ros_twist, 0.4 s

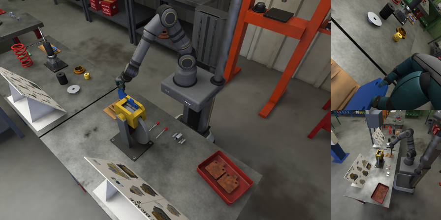R 362 -246 133, 0 0 -100, -1 -100 0, 8, tips 13 24 104, 14 53 105, 6 37 55. Base. Camera 904 569 987, -51 -44 -74, -65 76 0

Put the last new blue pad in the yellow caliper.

twist: {linear: {x: 0.029, y: 0.049, z: 0.225}, angular: {x: 0.00, y: 0.00, z: 0.00}}
gripper: {position: 0.000}
thumb: {thumb_x: 0.001, thumb_y: 0.001, thumb_z: -0.002}
index: {index_x: 0.000, index_y: 0.000, index_z: 0.000}
middle: {middle_x: 0.000, middle_y: 0.000, middle_z: -0.004}
cmd_vel: {linear: {x: 0.000, y: 0.000}, angular: {z: 0.000}}
